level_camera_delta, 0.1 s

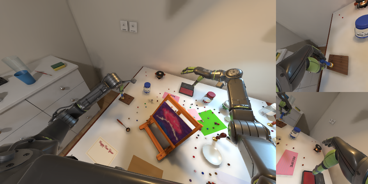R 355 424 505, -35 87 35, -63 -50 59, 96, tips 15 -12 123, 21 106 124, 4 106 125, -13 107 122, -28 104 102. L -123 499 452, -1 100 0, 14 0 -99, 6, tips 16 -37 124, 24 -57 125, 6 -58 125, -10 -40 63, -21 -39 57. Base. Head 10 48. Camera 591, 0 74 67, 100 0 0

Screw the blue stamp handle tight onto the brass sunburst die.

R500500500t500500500r500500500 L500500500500500500494t503478491i497512495m499511495r500500498l501499498 B500500500 E500500
